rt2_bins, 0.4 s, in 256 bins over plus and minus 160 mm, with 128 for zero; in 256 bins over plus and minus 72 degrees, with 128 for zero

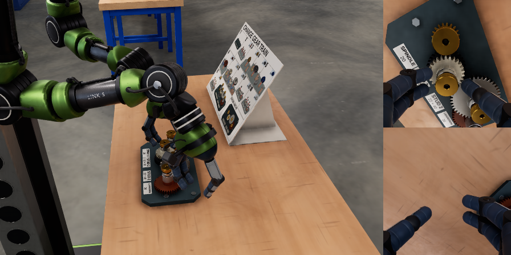R 391 -339 163, 0 0 -100, -72 69 0, 38, tips 0 -28 145, 12 27 146, -12 27 146. L 332 -46 83, 0 -1 -100, 86 -50 1, 37, tips 0 26 145, 12 -26 146, -12 -30 146. Base. Camera 327 -951 698, 8 84 -53, 99 -10 -2

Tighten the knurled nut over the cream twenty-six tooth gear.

0 128 128 128 128 128 128 179 128 128 128 128 128 128 128 128 128 128 128 128 128 129 175 184 128 128 128 128 128 128 128 129 128 128 128 128
